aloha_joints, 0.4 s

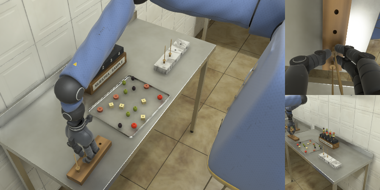R joints 93 -7 -115 93 -65 2 3, 612 257 77, 0 0 -100, -99 -12 0, 5, tips 0 -14 177, 15 14 178, -15 13 178. Torso joints 855. Base. Camera 46 667 1070, 41 -58 -71, -82 -58 0
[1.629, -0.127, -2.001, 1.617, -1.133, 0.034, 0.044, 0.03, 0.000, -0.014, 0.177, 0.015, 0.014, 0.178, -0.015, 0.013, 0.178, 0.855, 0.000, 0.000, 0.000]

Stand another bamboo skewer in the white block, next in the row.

[1.695, -0.008, -1.980, 1.760, -1.151, 0.048, 0.064, 0.00, 0.000, -0.009, 0.175, 0.015, 0.010, 0.177, -0.015, 0.010, 0.177, 0.855, 0.000, 0.000, 0.000]
